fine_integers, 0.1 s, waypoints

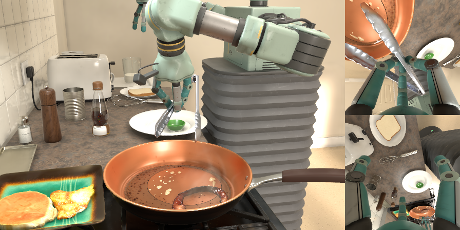R 401 -191 320, 0 0 -100, -64 77 0, 142, tips 0 -82 147, 71 41 147, -71 41 147. L 400 428 176, -13 -32 -94, 85 -52 7, 1, tips 0 15 145, 5 -2 146, -5 -3 145. Camera 537 1201 414, -16 -94 -32, -99 16 0
40089,-19076,32000,10716,-29520,-44,14210,0,-8182,14668,7072,4076,14674,-7076,4075,14673,39981,42785,17635,25268,13965,-3976,133,0,1511,14529,461,-226,14595,-509,-266,14536

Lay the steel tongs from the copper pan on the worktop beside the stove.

40154,-19057,31954,10712,-29528,-71,14210,0,-8180,14669,7073,4070,14675,-7073,4070,14675,40320,41724,17632,25903,13203,-3777,2852,0,-939,12960,-2539,1534,11641,2451,1393,11695
